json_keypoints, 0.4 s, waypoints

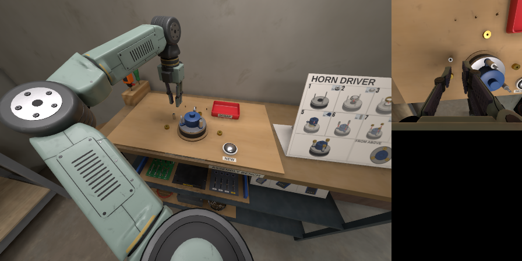R 736 100 126, 0 0 -100, -30 -95 0, 23. Base. Camera 238 1 436, 71 1 -70, 2 -100 0
{"arm": {"points": [735.6, 100.2, 246.0, 742.3, 120.9, 126.0, 729.2, 79.5, 126.0]}, "base": [0.0, 0.0, 0.000]}

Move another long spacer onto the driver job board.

{"arm": {"points": [725.7, 44.7, 264.7, 722.4, 66.3, 144.8, 728.3, 23.2, 144.7]}}
